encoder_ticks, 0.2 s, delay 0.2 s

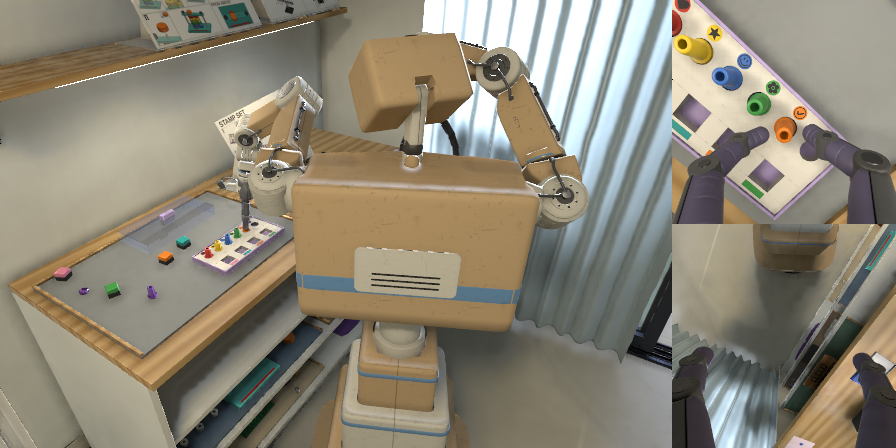R joints 139 -15 -121 57 -85 60 61, 407 -51 1080, 0 0 -100, 0 100 0, 126, tips 0 -74 146, 0 74 147. L joints 115 -5 127 98 43 22 15, 370 491 837, -8 16 -98, 94 35 -2, 31, tips 0 26 146, 0 -22 146. Torso joints 432. Base. Camera -800 24 1600, 83 13 -54, 14 -99 -2
3632,1876,673,2692,1078,2736,2740,126,0,-74,146,0,74,147,3358,1996,3490,3164,2534,2293,2220,31,0,26,146,0,-22,146,432,0,0,2048

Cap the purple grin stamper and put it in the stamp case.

3632,1876,673,2691,1078,2736,2741,126,0,-74,146,0,74,147,3379,2012,3396,3298,2555,2224,2052,28,0,23,146,0,-23,146,432,0,0,2048
